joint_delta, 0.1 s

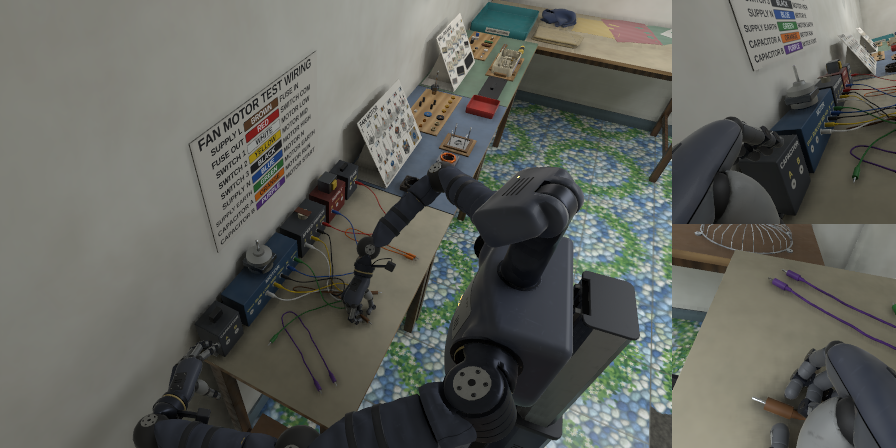R joints 65 53 -106 102 -65 32 143, 370 -133 0, -38 17 -91, 41 91 0, 13, tips 17 27 106, 17 67 107, 6 43 74, -10 40 66, -22 39 59. L joints 64 31 -56 28 132 -85 -75, 638 241 152, -16 -58 -80, -44 76 -47, 96, tips 15 12 123, 21 -106 124, 4 -106 125, -13 -107 122, -28 -104 102. Torso joints 734. Camera 188 613 1166, 25 -67 -70, -93 -37 1

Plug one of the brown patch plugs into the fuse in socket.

R496498501495502499495501t499500500i500500500m500500500r500500500l501500500
